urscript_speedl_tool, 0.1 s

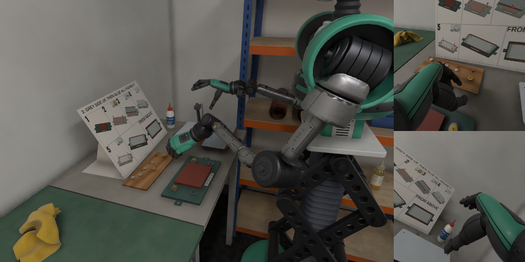R 23 372 1147, -68 70 21, -67 -71 20, 96, tips 15 -12 123, 21 106 124, 4 106 125, -13 107 122, -28 104 102. L -90 529 928, -19 86 48, 94 2 34, 14, tips 15 -26 124, 15 -67 126, 6 -43 71, -10 -42 64, -22 -41 58. Base. Camera 579, 0 43 90, 100 1 0

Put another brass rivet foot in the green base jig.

speedl(in_tool([0.000, 0.000, 0.000, 0.00, 0.00, 0.00]), a=5) # right
rq_move(0) # right
set_thumb([0.000, 0.000, 0.000]) # right
set_index([0.000, 0.000, 0.000]) # right
set_middle([0.000, 0.000, 0.000]) # right
set_ring([0.000, 0.000, 0.000]) # right
set_little([0.000, 0.000, 0.000]) # right
speedl(in_tool([0.047, -0.091, 0.053, 0.07, -0.01, -0.14]), a=5) # left
rq_move(220) # left
set_thumb([0.000, 0.000, 0.000]) # left
set_index([0.000, 0.000, 0.000]) # left
set_middle([0.000, 0.000, 0.000]) # left
set_ring([-0.001, 0.010, 0.006]) # left
set_little([0.000, 0.000, 0.000]) # left
set_base([0.000, 0.000, 0.00])
